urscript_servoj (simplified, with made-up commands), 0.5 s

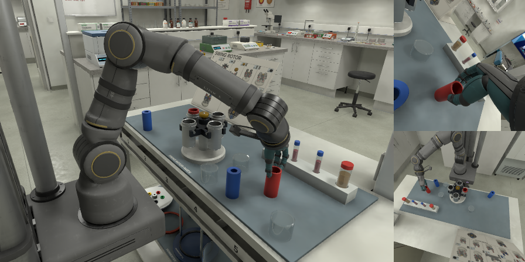R joints 1 16 -47 107 56 55 -91, 431 -215 85, 0 0 -100, 97 26 0, 30, tips 13 17 104, 18 60 105, 3 60 105. Torso joints 501. Base. Camera -66 -589 462, 51 75 -42, 83 -56 1
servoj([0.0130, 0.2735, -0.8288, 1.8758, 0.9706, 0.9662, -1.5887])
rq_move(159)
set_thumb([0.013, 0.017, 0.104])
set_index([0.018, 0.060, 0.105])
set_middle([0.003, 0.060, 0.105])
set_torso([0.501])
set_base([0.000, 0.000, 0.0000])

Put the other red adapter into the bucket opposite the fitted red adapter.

servoj([-0.0687, 0.1361, -0.8575, 1.7924, 0.7722, 1.0305, -1.3621])
rq_move(208)
set_thumb([0.014, 0.029, 0.102])
set_index([0.018, 0.053, 0.104])
set_middle([0.004, 0.055, 0.104])
